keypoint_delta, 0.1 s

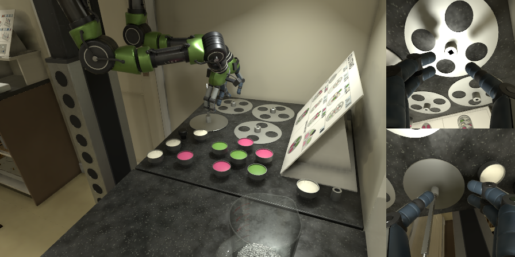R 53 388 882, -15 99 5, -52 -3 -86, 48, tips 0 -33 145, 12 32 147, -12 32 147. L 150 425 1097, 9 98 -17, 89 0 46, 42, tips 0 30 146, 12 -29 147, -12 -29 147. Base. Camera 1353, -4 48 88, 100 7 0

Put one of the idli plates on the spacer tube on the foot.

R454500460509501505517503483t500495500i500505500m500504500 L505503491487502512492502523t500500500i500500500m500500500 B500500500
